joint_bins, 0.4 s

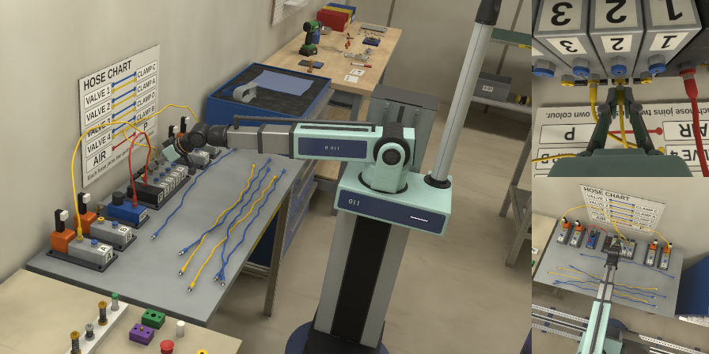R joints 84 81 84 89 -6 -34 9, 112 -789 94, 1 -73 -68, 100 1 0, 11. Torso joints 706. Base. Camera 1712 34 1020, -86 -22 -46, -31 94 12

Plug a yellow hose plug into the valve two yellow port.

128 126 129 129 127 128 128 0 128 128 128 128
